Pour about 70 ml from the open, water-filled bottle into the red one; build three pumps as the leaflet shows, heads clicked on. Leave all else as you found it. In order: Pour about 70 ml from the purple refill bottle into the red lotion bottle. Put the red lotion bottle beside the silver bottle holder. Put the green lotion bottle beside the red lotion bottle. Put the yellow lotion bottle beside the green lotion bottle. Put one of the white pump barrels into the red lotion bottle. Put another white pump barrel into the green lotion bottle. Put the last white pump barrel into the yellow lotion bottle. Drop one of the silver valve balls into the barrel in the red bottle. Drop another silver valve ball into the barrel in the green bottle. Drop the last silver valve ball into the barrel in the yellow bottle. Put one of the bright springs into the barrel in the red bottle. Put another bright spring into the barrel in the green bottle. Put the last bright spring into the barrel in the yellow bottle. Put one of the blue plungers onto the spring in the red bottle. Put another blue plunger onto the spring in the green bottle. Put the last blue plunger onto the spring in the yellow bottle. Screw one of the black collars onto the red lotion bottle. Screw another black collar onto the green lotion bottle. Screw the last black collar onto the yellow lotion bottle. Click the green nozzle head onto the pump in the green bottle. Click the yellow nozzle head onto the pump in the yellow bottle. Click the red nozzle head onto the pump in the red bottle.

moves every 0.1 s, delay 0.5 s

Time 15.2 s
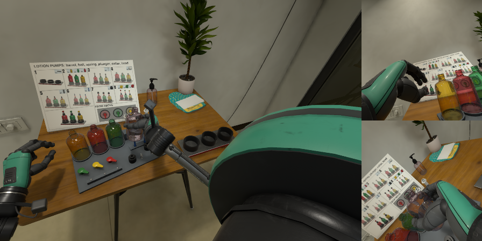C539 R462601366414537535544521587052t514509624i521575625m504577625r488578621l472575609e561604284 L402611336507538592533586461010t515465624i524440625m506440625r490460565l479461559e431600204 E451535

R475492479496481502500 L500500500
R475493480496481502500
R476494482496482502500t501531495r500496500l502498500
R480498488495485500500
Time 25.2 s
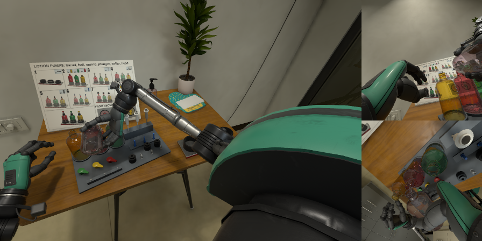C539 R430604347428517433514599510051t516510624i521575625m504577626r488578622l472575609e529582326 L401612337509534593531588465015t515468625i524438626m506438625r490460566l478461559e432599209 E451535

hold
hold
R500499499499500500500
hold
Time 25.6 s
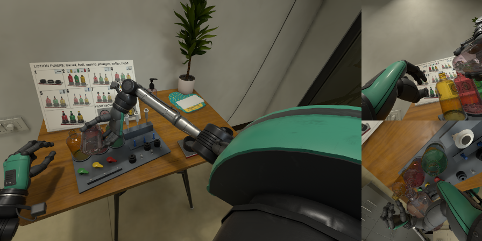C539 R430604347428517433514599510051t516510624i521575625m504577626r488578622l472575609e529582326 L401612337509534593531588465015t515468625i524438626m506438625r490460566l478461559e432599209 E451535

R500499500
hold
R500499500
R500499500499500499500
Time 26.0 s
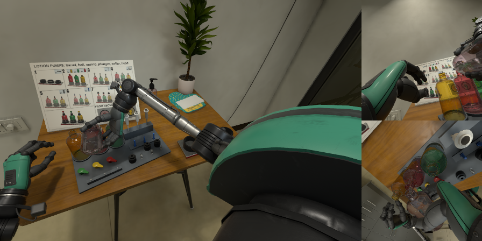C539 R430604347428517433515598509051t516510624i521575625m504577626r488578622l472575609e529582326 L401612337509534593531588465015t515468625i524438626m506438625r490460566l478461559e432599209 E451535

hold
hold
hold
hold
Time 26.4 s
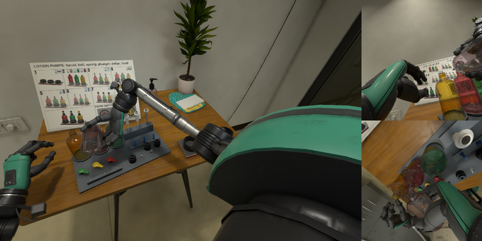C539 R430604347428516433515599508051t516510624i521575625m504577626r488578622l472575609e528582326 L401612337509534593531588465015t515468625i524438626m506438625r490460566l478461559e432599209 E451535

hold
hold
hold
hold
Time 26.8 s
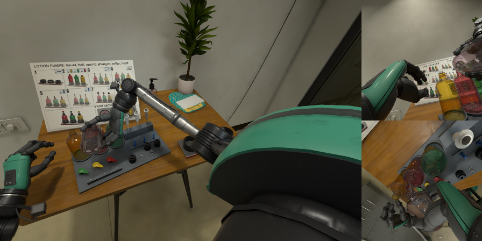C539 R430604347428516433516599507051t516510624i521575625m504577626r488578622l472575609e528582326 L401612337509534593531588465015t515468625i524438626m506438625r490460566l478461559e432599209 E451535

hold
hold
hold
R500499500499500500500
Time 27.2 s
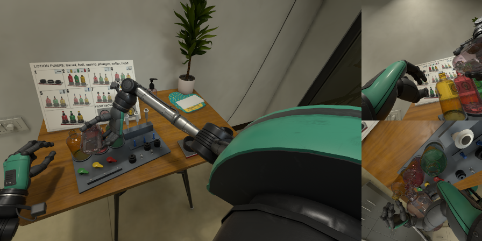C539 R430604347428516433516599507051t516510624i521575625m504577626r488578622l472575609e528582326 L401612337509534593531588465015t515468625i524438626m506438625r490460566l478461559e432599209 E451535

hold
hold
R500499499
hold
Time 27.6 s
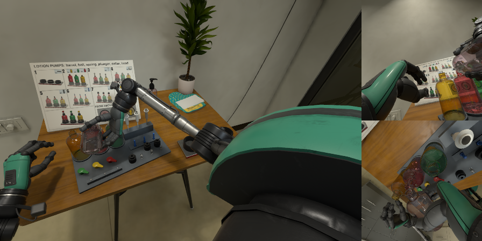C539 R430604347428516433516599507051t516510624i521575625m504577626r488578622l472574609e528582326 L401612337509534593531588465015t515468625i524438626m506438625r490460566l478461559e432599209 E451535

R500499500499500500500
hold
hold
R501499500500500499500
